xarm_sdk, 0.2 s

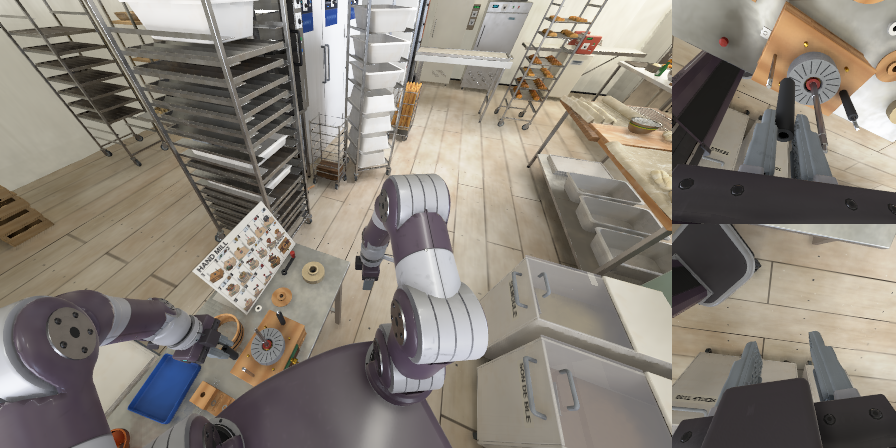R 332 -280 283, 0 1 -100, 90 -44 0, 50. L 281 179 313, -12 -27 -96, 89 -45 1, 19. Base. Camera 15 -32 976, 63 -27 -73, -39 -92 0
right.set_servo_cartesian([332.0, -280.1, 283.1, -179.8, -0.3, 63.9])
right.set_gripper_position(455)
left.set_servo_cartesian([281.0, 178.6, 312.9, 179.2, 17.1, 63.2])
left.set_gripper_position(170)
base.move(0.0, 0.0, 0.0)

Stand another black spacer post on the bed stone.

right.set_servo_cartesian([331.8, -280.1, 283.3, -179.9, -0.3, 63.9])
left.set_servo_cartesian([254.9, 168.8, 316.5, 179.7, 18.1, 59.8])
left.set_gripper_position(0)
